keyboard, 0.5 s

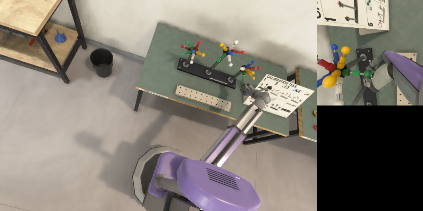R 867 1038 610, -36 22 91, 37 92 -8, 18, tips 15 30 122, 23 64 122, 6 63 124, -8 29 64, -17 31 57. Base. Camera 1960, 19 92 34, 98 -20 0

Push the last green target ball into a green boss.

> d1 f1 w3 i1 q1 x15
